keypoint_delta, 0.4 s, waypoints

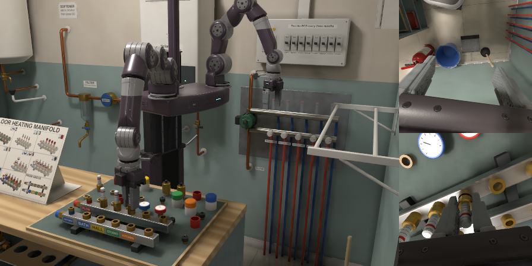R -217 548 1075, 0 100 0, 78 0 -63, 23. L 340 351 1691, 0 100 0, 65 0 76, 94. Base. Camera 1505, 0 28 96, 100 0 0

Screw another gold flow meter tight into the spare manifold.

R499500499535501493466501507 L500500500 B500500500
